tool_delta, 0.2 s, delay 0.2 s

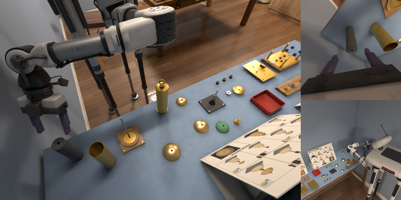R -342 424 207, -5 89 -45, 100 3 -6, 82. Base. Camera 618, -6 81 59, 100 7 0

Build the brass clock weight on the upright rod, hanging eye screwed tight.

R504500511501499508498 B500500500
